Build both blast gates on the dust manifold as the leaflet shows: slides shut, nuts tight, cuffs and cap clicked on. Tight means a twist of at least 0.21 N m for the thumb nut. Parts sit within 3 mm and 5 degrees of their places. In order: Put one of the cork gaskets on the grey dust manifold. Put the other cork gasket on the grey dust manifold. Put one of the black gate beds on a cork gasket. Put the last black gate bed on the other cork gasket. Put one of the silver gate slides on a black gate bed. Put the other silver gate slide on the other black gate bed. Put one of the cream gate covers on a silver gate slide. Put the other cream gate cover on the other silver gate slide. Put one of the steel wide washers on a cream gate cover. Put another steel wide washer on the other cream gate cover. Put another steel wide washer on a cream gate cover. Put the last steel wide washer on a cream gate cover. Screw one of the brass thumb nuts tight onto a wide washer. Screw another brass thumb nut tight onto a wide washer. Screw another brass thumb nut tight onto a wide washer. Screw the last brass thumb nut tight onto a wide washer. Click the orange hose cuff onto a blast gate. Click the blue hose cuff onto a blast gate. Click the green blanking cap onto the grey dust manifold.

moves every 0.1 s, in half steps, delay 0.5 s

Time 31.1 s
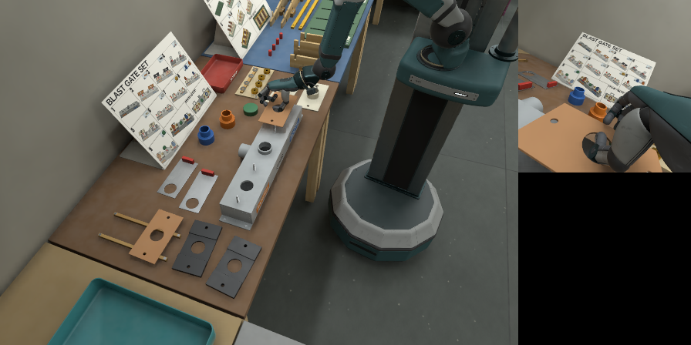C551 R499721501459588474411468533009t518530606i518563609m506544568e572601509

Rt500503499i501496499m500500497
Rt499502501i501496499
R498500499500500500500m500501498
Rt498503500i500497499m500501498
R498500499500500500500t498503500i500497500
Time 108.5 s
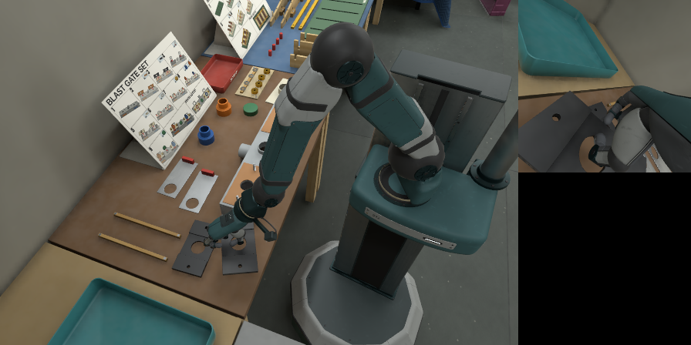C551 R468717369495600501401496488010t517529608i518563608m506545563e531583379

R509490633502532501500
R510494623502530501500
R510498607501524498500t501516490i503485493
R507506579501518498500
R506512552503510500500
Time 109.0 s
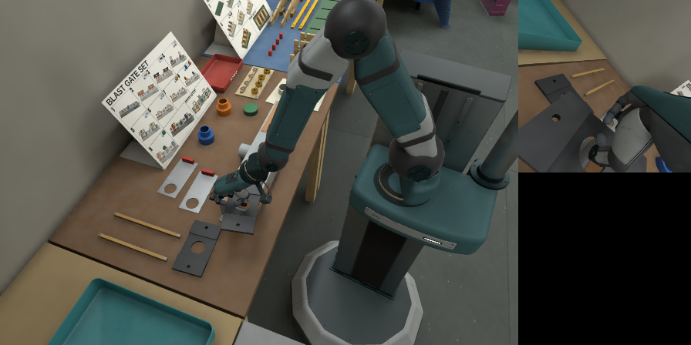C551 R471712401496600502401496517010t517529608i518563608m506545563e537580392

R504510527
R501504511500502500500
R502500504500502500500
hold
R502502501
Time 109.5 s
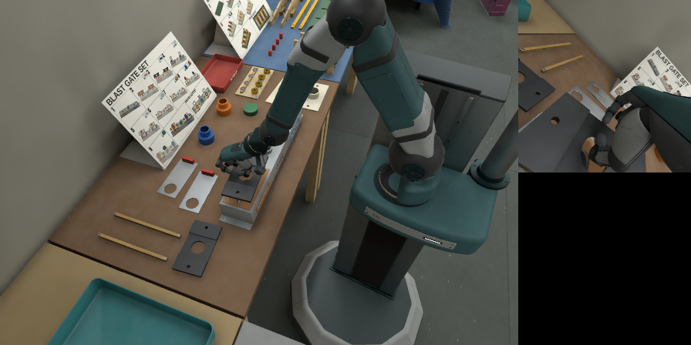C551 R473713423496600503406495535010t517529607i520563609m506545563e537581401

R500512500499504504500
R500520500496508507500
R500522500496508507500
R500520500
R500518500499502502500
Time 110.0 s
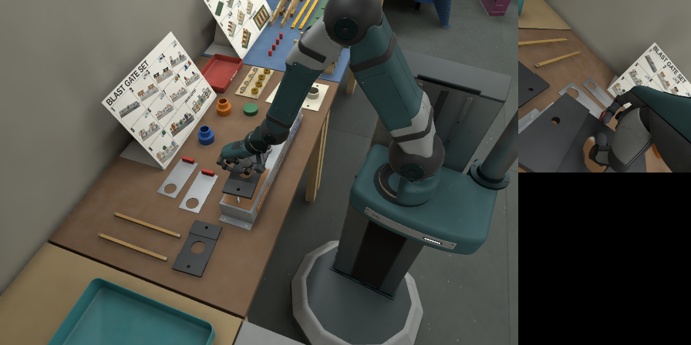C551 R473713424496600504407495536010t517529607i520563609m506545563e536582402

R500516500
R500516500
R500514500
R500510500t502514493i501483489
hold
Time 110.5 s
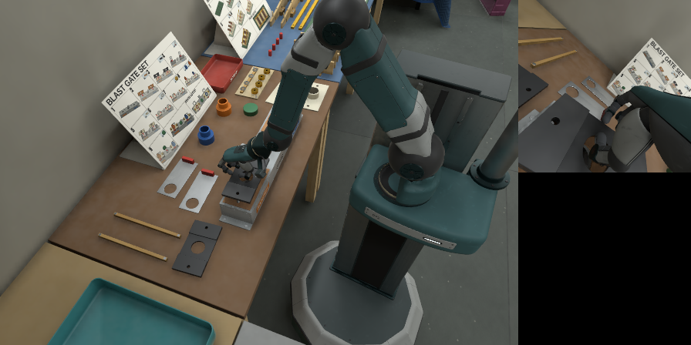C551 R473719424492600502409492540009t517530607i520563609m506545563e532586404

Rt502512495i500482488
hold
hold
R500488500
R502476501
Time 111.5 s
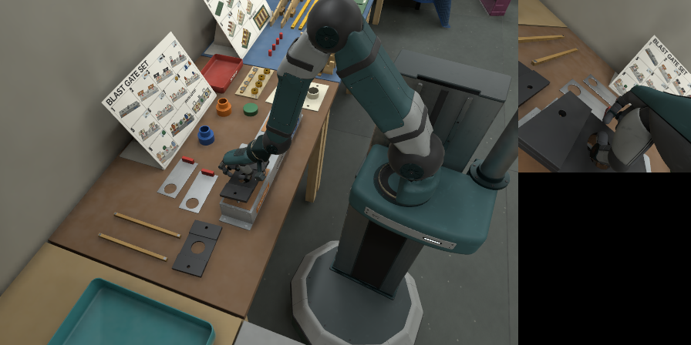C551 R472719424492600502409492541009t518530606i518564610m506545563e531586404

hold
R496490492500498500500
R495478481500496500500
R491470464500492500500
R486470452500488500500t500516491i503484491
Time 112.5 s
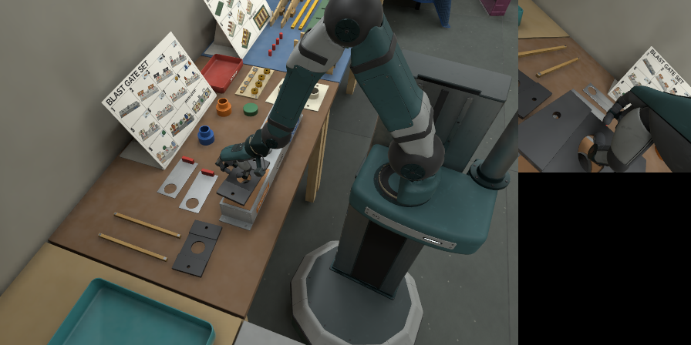C551 R470711418491600501407491535010t519529608i518563609m506545563e537581399

hold
B499500499
B490500492
R500498500 B476500481
B465501471
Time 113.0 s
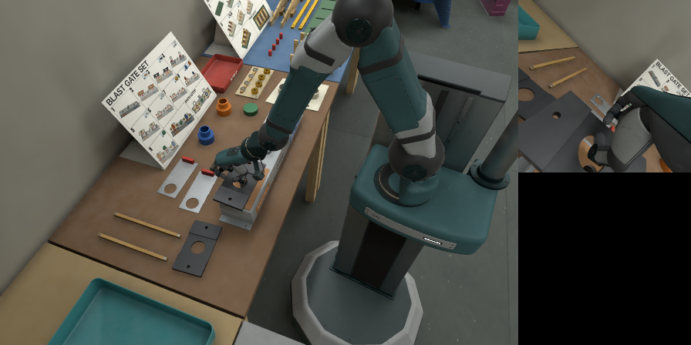C551 R469708413491600501405491531010t519529608i518563609m506545563e539579396

B464501469
B474501478
hold
hold
hold
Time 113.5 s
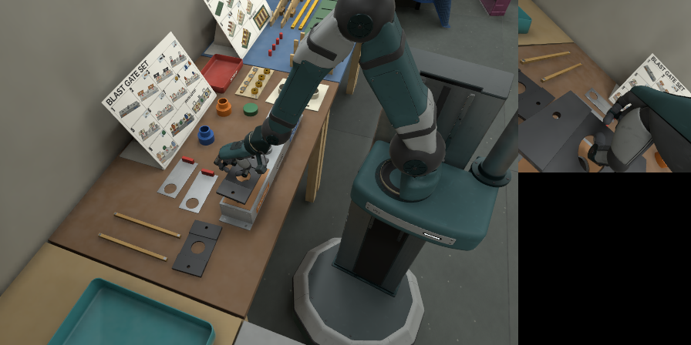C551 R473708422491600501406491534010t519529608i518563609m506545563e542579401

hold
hold
hold
hold
hold
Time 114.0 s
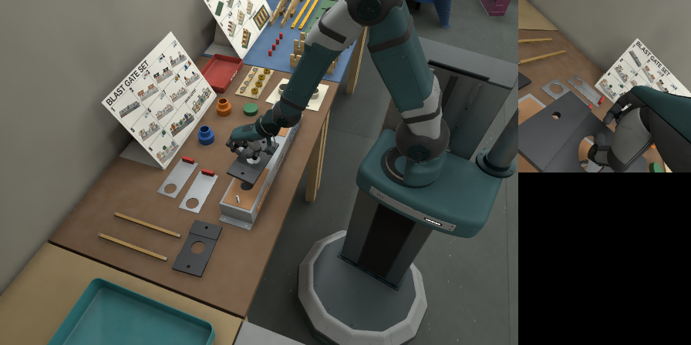C551 R478708435491600502408491539010t519529608i518563609m506545563e547579412

R492504488500496497500
R483510473498492496500
R475516458498488493500
R472520453498486493500
R478522461498490493500
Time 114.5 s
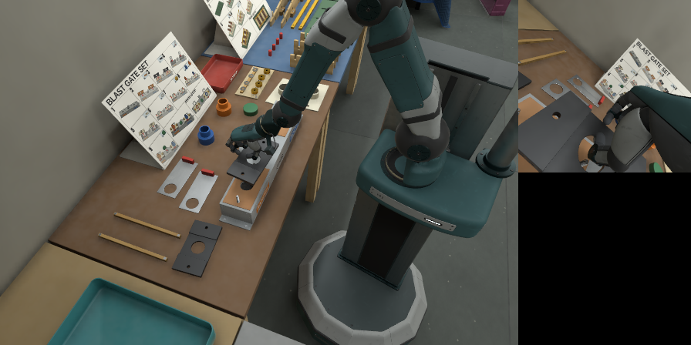C551 R479708435491600501408491539010t519529608i518563609m506545563e547579412

R485520474498494496500
R493512486
hold
Rt499516490
hold
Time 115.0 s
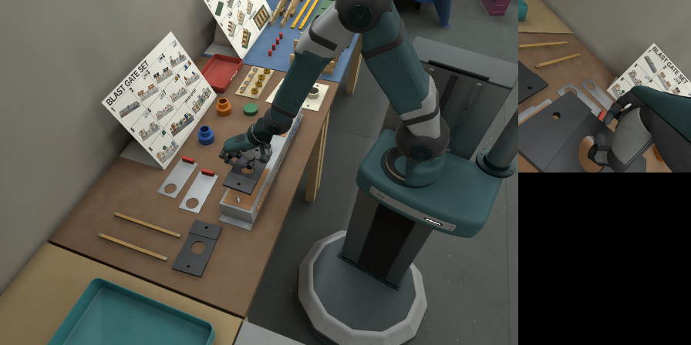C551 R473713426496600499405497530010t519529608i518563609m506545563e542582410

R501502498
R501510496500498500500
R498518493
R497520495
R500518497
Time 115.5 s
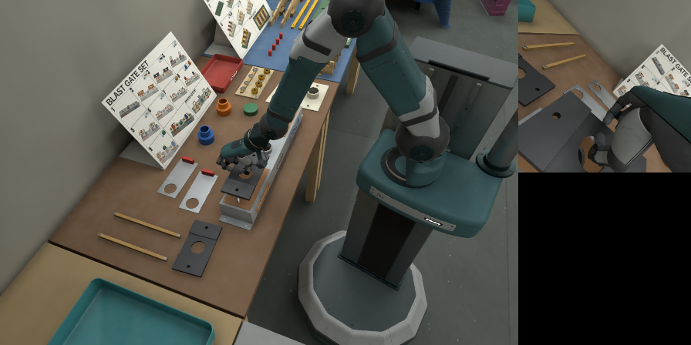C551 R472714425497600499404498529010t518529608i518563609m506545563e540583410

R501514498
R500514500
R500516500
R502516501
Rt500514493
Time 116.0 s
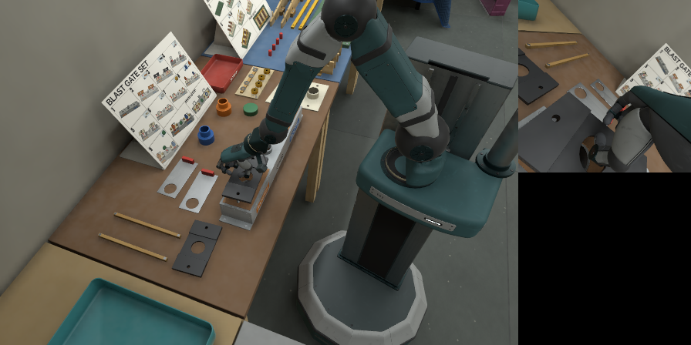C551 R472718424497600499404498528010t518529608i518563609m506545563e536586411

R500504500
hold
hold
R500488500
R500476500t501512496i504481488
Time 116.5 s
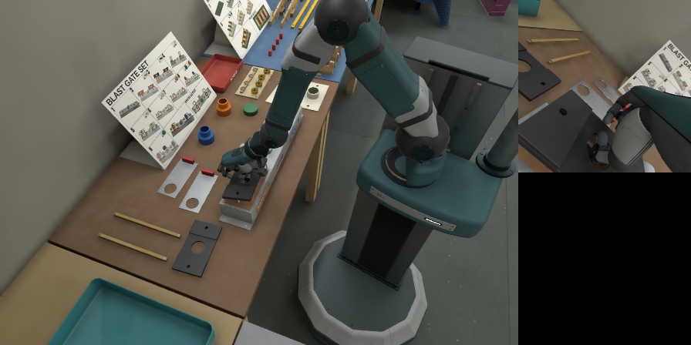C551 R472722424497600499404498528009t517531605i518565611m506545563e534588411

R500468500
R501472498
R500482500t501516491i504484490
hold
Rt501517489i501487492
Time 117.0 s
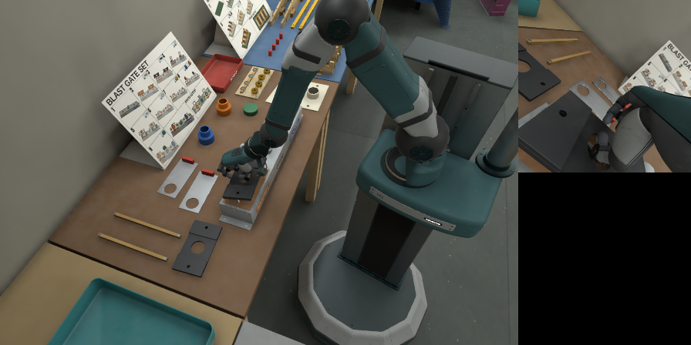C551 R472719424497600499404498528009t516530606i517564610m506545563e535586411

Ri495488493
R500498500
R506490505500502500500t503517491i499484492
R517482517500504497500t502507498i501493498
R500500500500500500500t500497504i499501505m500499512
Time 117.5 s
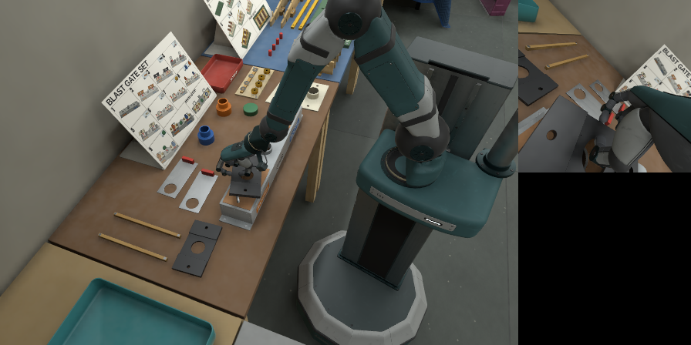C551 R472716424497600499404498528009t515528609i526560608m506545563e538584410

Ri499500504
Rt500499503
Rt500503501
Rt500505500i500499500
Rt500503500
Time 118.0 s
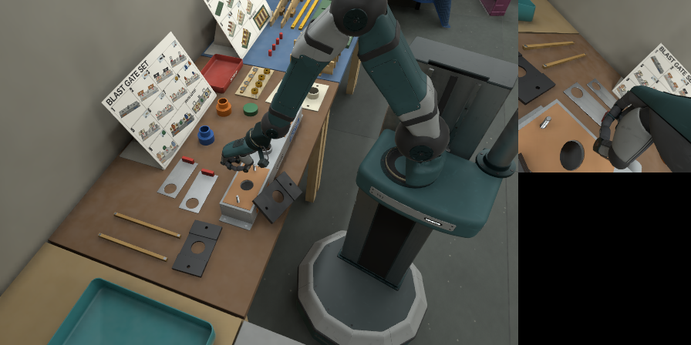C551 R474714425497600499404498529000t517540604i520551605m506544565e540583410

Rt501506496i501493496m500500498
Rt502511493i502488492m500500497
Rt502514491i503486490m500500497
Rt503513492i503488492
Rt502506496i501496496m500500501
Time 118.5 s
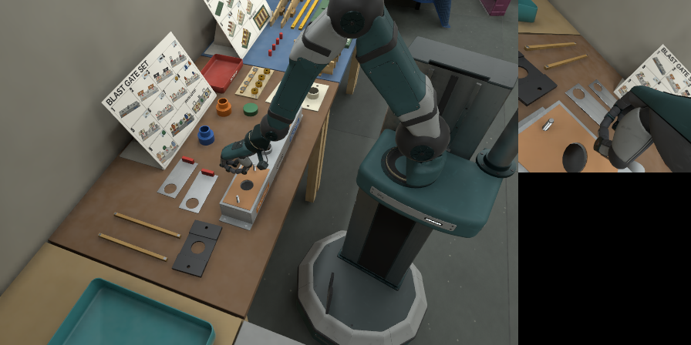C551 R473715424497600499404498529000t517540607i519552608m506544574e539584410

Rt501497499i499505499m500500502
R500498500t500494500i498509500m500500502
Ri498508501m500500502
hold
hold
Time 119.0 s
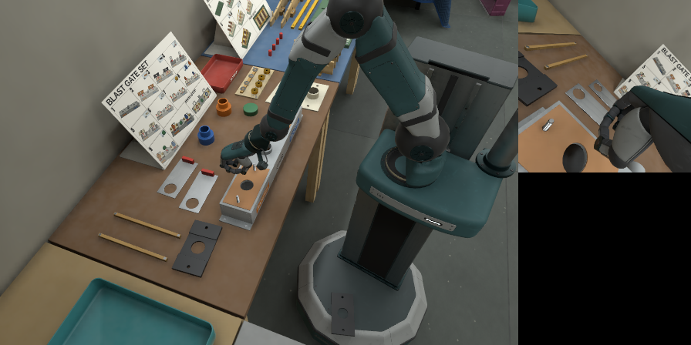C551 R473715424497600499404498529000t517541606i520550607m506544571e539584410

hold
Rt500494502i499505501
hold
Rt500496500
Ri500501500
R500498500t500495499i500505499
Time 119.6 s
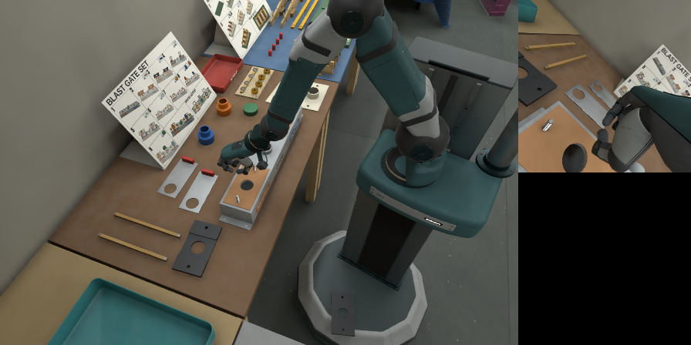C551 R473715424497600499404497529002t517535606i518560607m506544574e539583410

hold
hold
hold
R500496500t499496500i499503500
R500490500i499503500
R501482498
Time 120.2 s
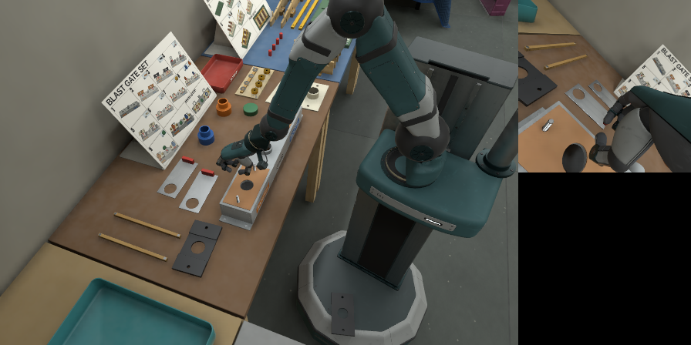C551 R473715424497600499404497529013t517527606i518567608m506544574e540583410

R501472498t500499500
R500472500
R500484500
hold
hold
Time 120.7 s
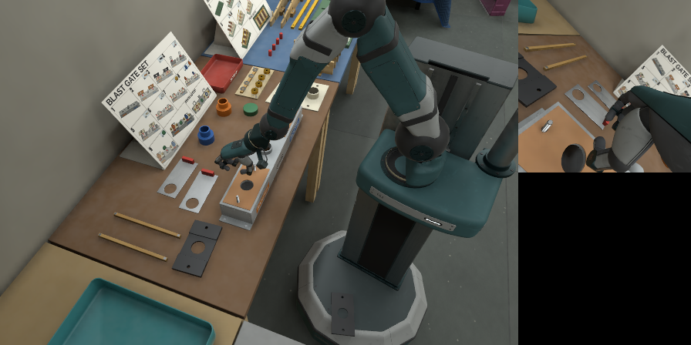C551 R473713424497600499404497529020t516522606i517571607m506544574e541582409

hold
R509484495501498496500
R522470490501496490500
R548466477499490479500
R572472466500484466500
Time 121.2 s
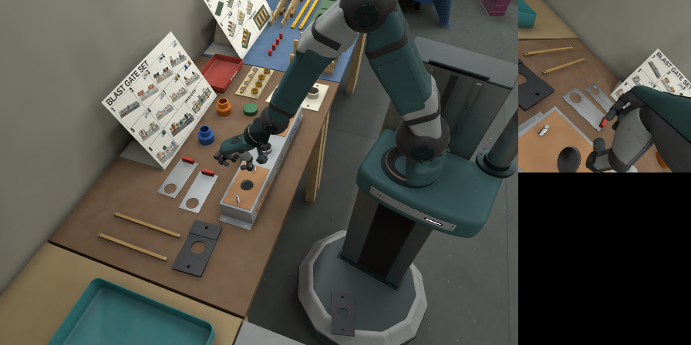C551 R473709424497600499404498529021t517522606i517572607m506544574e544580409

R587478458499480457500
R597482453497476453500
R601486451496474452500
R601486451496472452500
R596488450496470452500
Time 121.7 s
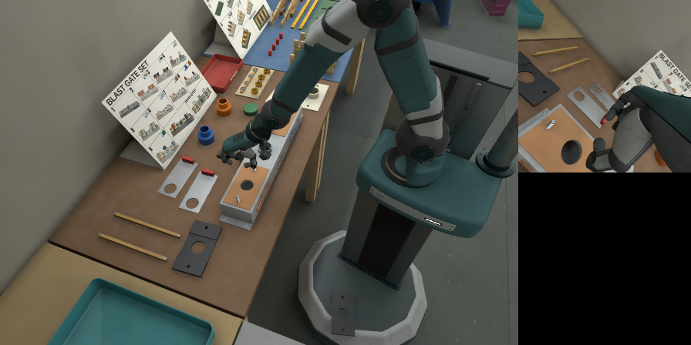C551 R480704420508600499403508524021t517522606i517572607m506544574e554575405

R595490452494468454500
R595490452496468455500
R591490453496468458500
R581490459496468461500
R568492468497472466500
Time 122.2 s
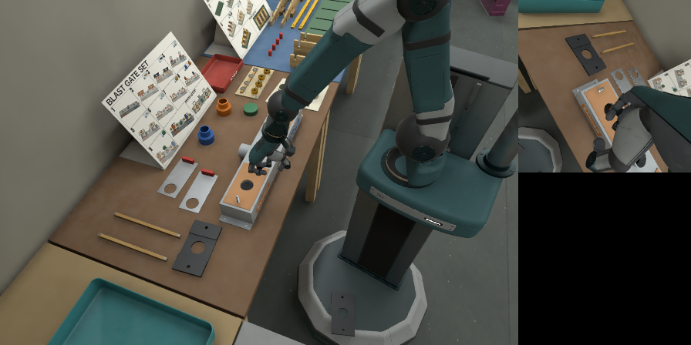C551 R507699409546589503411546501021t517522606i517572607m506544574e565571401

R549496481498478475500
R533498491498484483500
R515500497
R506500499
hold
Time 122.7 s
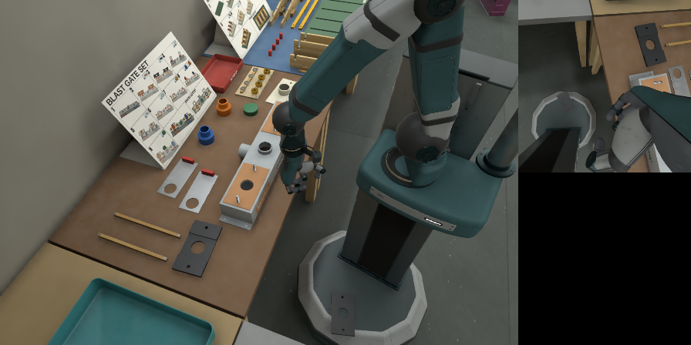C551 R531695397572567517437574477021t517522606i517572607m506544574e566571397

hold
B499500500
R499500502 B494500500
B483500500
B470500503
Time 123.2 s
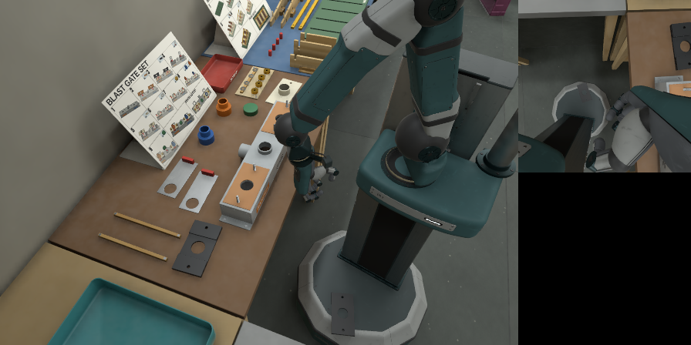C551 R537695394576560524447579471021t517522606i517572607m506544574e566571396

B459499509
B450499510
B442499508
B436498507
B433498507
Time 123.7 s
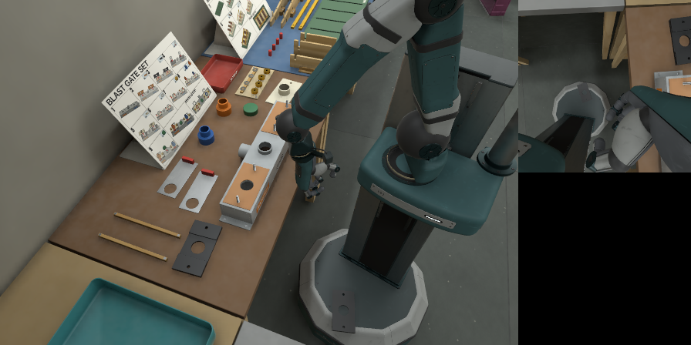C551 R540695400577560522446580472021t517522606i517572607m506544574e569571402

B433498504
B436498502
B441498502
B447498500
B457498499
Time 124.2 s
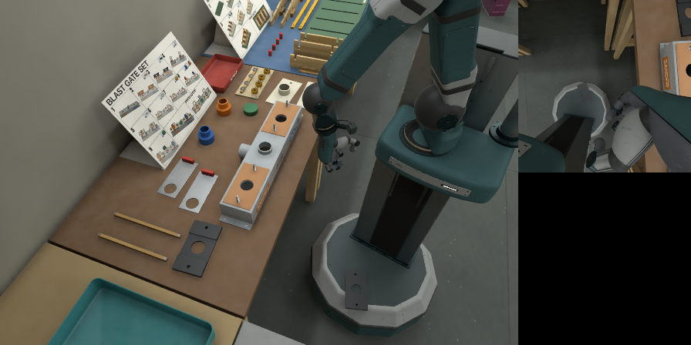C551 R559695425576560523447579471021t517522606i517572607m506544574e587571427

B468498498
B480498497
hold
hold
hold
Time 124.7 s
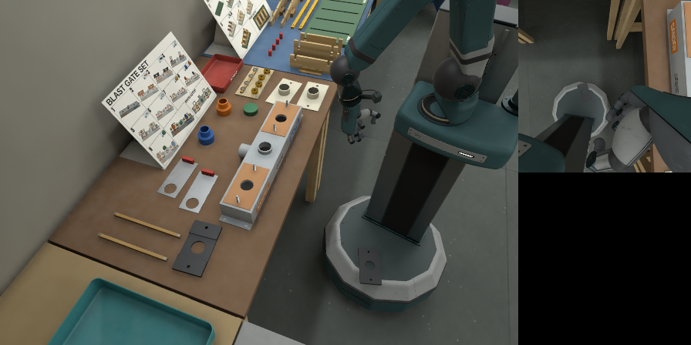C551 R576695449576560524447579470021t517522606i517572607m506544574e605571451

hold
hold
Ri500500501 B500500500
Rt501498505i499504507
Rt501489514i498515515
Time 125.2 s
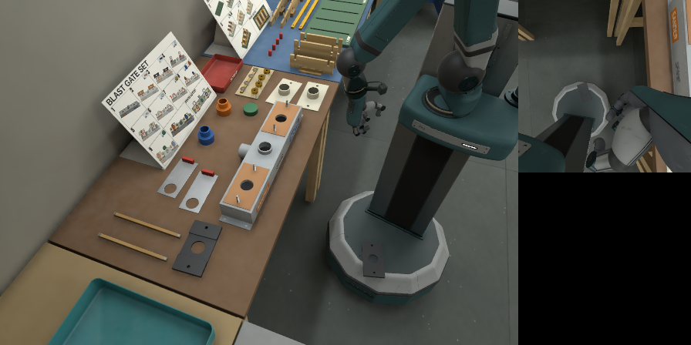C551 R578695453576560524447579471021t517522606i517572607m506544574e607571455

Rt502477517i499526515
Rt501471510i500524508
Rt498478503
Rt497489499i501507499
Rt497496499
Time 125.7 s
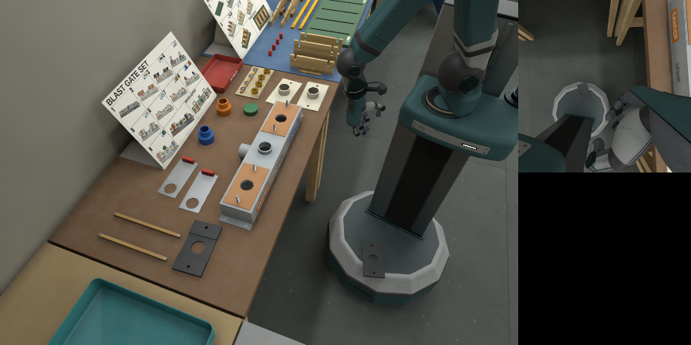C551 R579695453576560524447579471028t517518613i515579617m506544574e607571455

hold
hold
R499506494498490499500
R499514486496476499500
R498524475493460496500
R498532467491448495500
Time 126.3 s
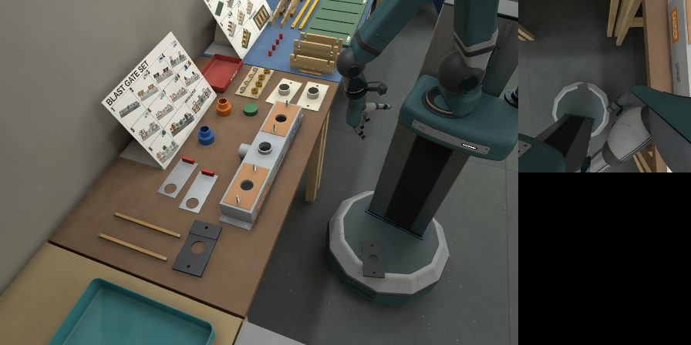C551 R579695453576560524447579471071t515488623i516606624m506544574e607571455

R500540463490440494500
R501544462488434493500
R501546462486432491500
R501546464486432491500
R500548466486432488500
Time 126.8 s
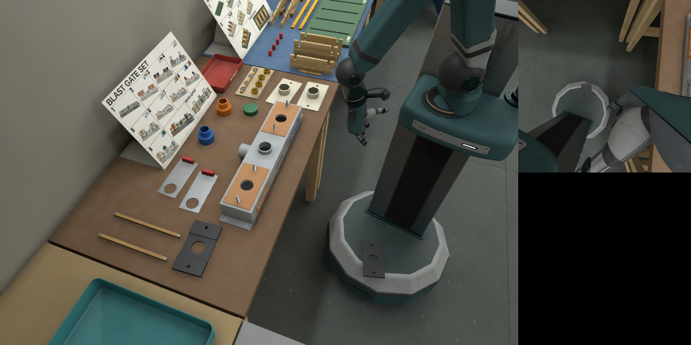C551 R578699449569560541459579454072t515488623i516606624m506544574e601573451

R500550466486432488500
R501552467486432486500
R503554466486434486500
R503556466486434486500
R503558469486434483500
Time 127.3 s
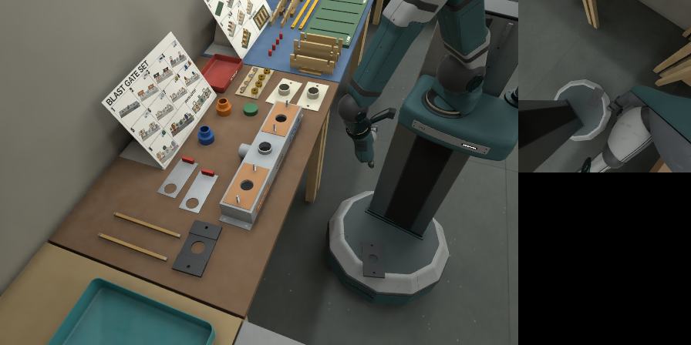C551 R577711439539561569502574433072t515488623i516606624m506544574e589580439

R503562469485434480500
R503564469485434480500
R504568470487434478500
R506572471485436477500
R505576473486436476500
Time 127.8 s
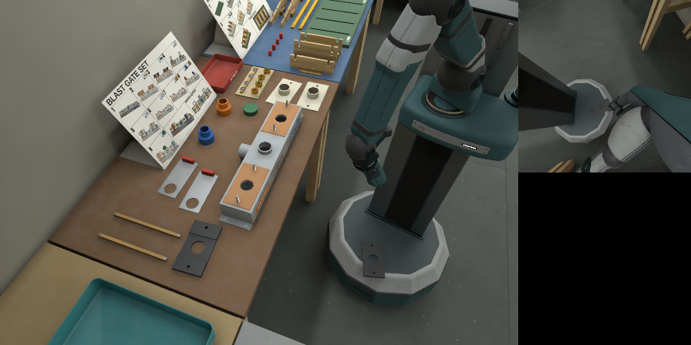C551 R577726429503567574552562442072t515488623i516606624m506544574e580591422

R505578473486436473500
R505584473486438470500
R506588474487438468500
R508592475486438467500
R506594477486442467500
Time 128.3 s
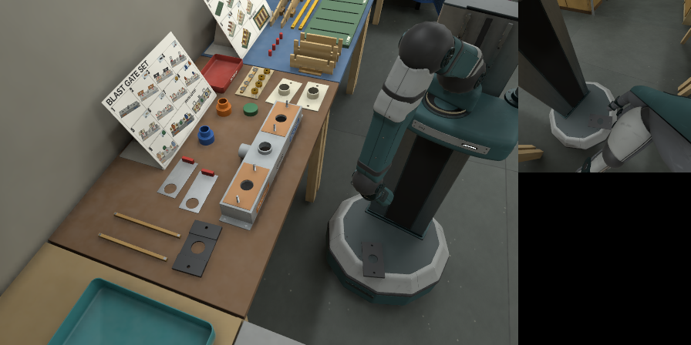C551 R577745420477578559588542479072t515488623i516606624m506544574e576608406

R507590480486448467500
R507582480487452468500
R504562485491464477500
R503542490493478484500
R501520496496488492500
